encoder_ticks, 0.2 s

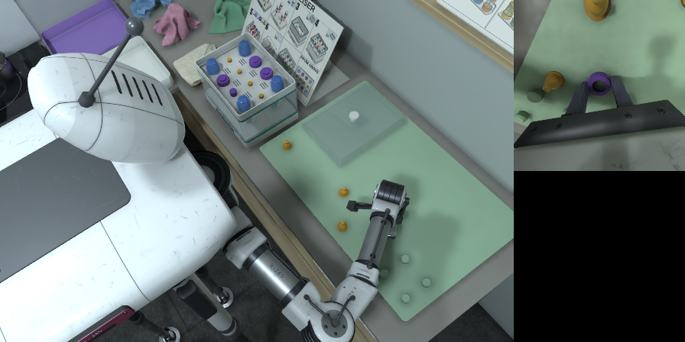R joints 87 80 -104 118 74 -82 67, 613 -187 24, 1 0 -100, 56 83 0, 41. Torso joints 663. Base. Camera 175 -487 1261, 19 47 -86, 83 -55 -12
3036,2957,868,3385,2892,1109,2812,41,663,0,0,2048

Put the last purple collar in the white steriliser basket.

3036,2957,868,3385,2893,1109,2812,31,663,0,0,2048
